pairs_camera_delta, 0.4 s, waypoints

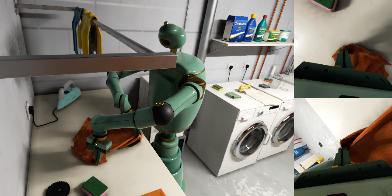R -44 190 1081, 43 83 36, -90 35 25, 3. L -240 299 962, -15 90 40, -90 -30 32, 3. Base. Camera 1638, 9 -89 -44

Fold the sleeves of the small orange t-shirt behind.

R: position x=+11 y=+13 z=+8 rotation rx=+0.9 ry=-9.7 rz=-8.0 grip=-1 | L: position x=+0 y=+0 z=+0 grip=-1 | base forward=+0 left=+0 turn_left=+0.0
